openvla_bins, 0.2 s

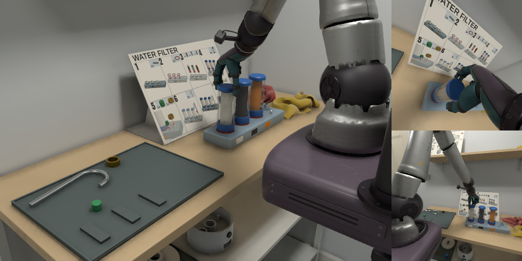R 95 -127 1084, 0 92 39, -49 -34 80, 68, tips 15 5 125, 24 88 126, 7 88 125, -10 40 65, -22 40 58. Base. Camera 484, 0 -92 -39

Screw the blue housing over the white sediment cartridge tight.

127 128 128 128 74 106 180 128 128 128 128 128 128 128 128 128 128 128 128 129 128 129 128 128 128
